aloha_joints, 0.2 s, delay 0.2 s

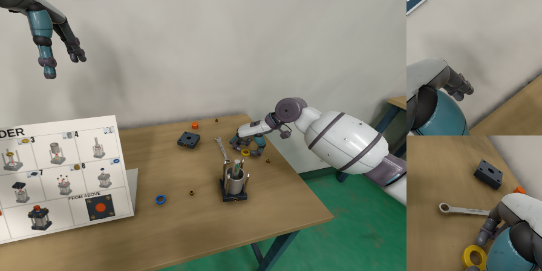R joints 78 51 -45 98 82 -69 -28, 752 -236 854, 0 0 -100, 49 87 0, 18, tips 24 30 134, 26 84 135, 9 55 86. L joints 99 41 -24 106 53 -116 31, 741 306 1233, 0 0 -100, -100 0 0, 119, tips 21 14 152, 30 -130 154, 6 -130 154. Torso joints 399. Base. Camera 234 -8 1363, 79 -7 -61, -9 -100 0
[1.736, 0.715, -0.412, 1.842, 0.928, -2.016, 0.546, 1.00, 0.021, 0.014, 0.152, 0.030, -0.130, 0.154, 0.006, -0.130, 0.154, 1.355, 0.883, -0.792, 1.706, 1.433, -1.198, -0.480, 0.15, 0.024, 0.030, 0.134, 0.026, 0.084, 0.135, 0.009, 0.055, 0.086, 0.399, 0.000, 0.000, 0.000]

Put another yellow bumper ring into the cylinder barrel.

[1.735, 0.715, -0.412, 1.843, 0.928, -2.016, 0.546, 1.00, 0.021, 0.013, 0.152, 0.030, -0.130, 0.154, 0.006, -0.130, 0.154, 1.378, 0.889, -0.805, 1.709, 1.444, -1.202, -0.471, 0.03, 0.024, 0.037, 0.132, 0.027, 0.076, 0.133, 0.009, 0.054, 0.080, 0.399, 0.000, 0.000, 0.000]
